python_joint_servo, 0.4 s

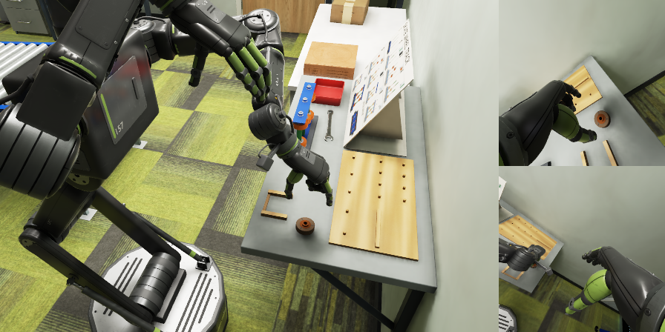R joints 126 37 -70 102 -87 109 -114, 405 -136 1282, 0 0 -100, 100 0 0, 96, tips 15 -12 123, 21 106 124, 4 106 125, -13 107 122, -28 104 102. L joints 97 15 -107 94 57 -71 90, 536 -3 917, 0 1 -100, -100 -1 0, 55, tips 15 0 125, 15 -96 126, 6 -43 75, -10 -40 66, -21 -39 60. Torso joints 402. Base. Camera 596 -657 1599, -22 71 -67, 96 27 -3
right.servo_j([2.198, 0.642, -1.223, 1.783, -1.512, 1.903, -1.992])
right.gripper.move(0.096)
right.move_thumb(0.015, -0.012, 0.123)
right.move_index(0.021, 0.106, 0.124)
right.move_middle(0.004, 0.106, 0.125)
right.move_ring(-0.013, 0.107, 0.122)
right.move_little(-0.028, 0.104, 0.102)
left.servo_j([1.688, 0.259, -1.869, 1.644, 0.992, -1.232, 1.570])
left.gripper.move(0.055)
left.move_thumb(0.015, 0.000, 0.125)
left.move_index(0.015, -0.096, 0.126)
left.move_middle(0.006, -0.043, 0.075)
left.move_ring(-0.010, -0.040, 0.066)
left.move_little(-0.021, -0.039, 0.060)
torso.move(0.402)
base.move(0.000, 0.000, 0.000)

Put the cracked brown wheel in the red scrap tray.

left.servo_j([1.579, 0.227, -1.934, 1.593, 0.871, -1.164, 1.641])
left.gripper.move(0.041)
left.move_thumb(0.015, -0.008, 0.125)
left.move_index(0.015, -0.089, 0.126)
left.move_middle(0.006, -0.044, 0.074)
left.move_ring(-0.011, -0.040, 0.066)
left.move_little(-0.021, -0.038, 0.060)
